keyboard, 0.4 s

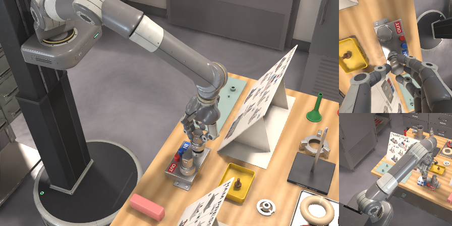R 64 1060 969, -10 99 10, -67 -14 73, 32, tips 0 -24 176, 30 11 175, 0 31 180, -30 12 175. Camera 1206, -3 70 71, 100 4 0

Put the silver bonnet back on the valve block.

> f18 x15 index 0 0 1
